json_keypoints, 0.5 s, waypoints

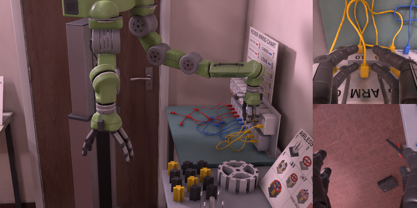R 297 -617 297, 0 0 -100, 100 7 0, 126, tips 18 -74 147, 18 74 147, -18 74 147, -18 -74 147. L 650 163 156, 0 5 -100, -45 89 4, 22, tips 18 19 147, 18 -19 147, -18 -18 147, -18 19 146. Base. Camera 847 -1629 918, -33 87 -37, 93 36 1
{"right": {"points": [297.4, -617.8, 416.8, 224.3, -622.6, 296.9, 370.0, -612.3, 296.6], "thumb": [18.4, -73.8, 146.7], "index": [18.4, 73.7, 146.7], "middle": [-18.4, 73.7, 146.7], "ring": [-18.4, -73.7, 146.7]}, "left": {"points": [649.8, 157.4, 275.8, 640.3, 181.5, 156.8, 659.0, 144.2, 155.1], "thumb": [18.4, 19.0, 146.6], "index": [18.4, -18.7, 147.0], "middle": [-18.4, -18.5, 146.6], "ring": [-18.4, 18.9, 146.5]}, "base": [0.0, 0.0, 0.000]}

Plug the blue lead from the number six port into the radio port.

{"right": {"points": [296.6, -617.5, 416.7, 223.9, -623.7, 296.6, 369.5, -611.5, 296.8]}, "left": {"points": [645.4, 161.7, 294.3, 635.8, 185.5, 175.2, 654.8, 147.6, 173.7], "thumb": [18.4, 18.9, 146.6], "index": [18.4, -19.3, 146.4], "middle": [-18.4, -18.8, 146.4], "ring": [-18.4, 19.0, 146.6]}, "base": [0.0, -0.1, 0.000]}
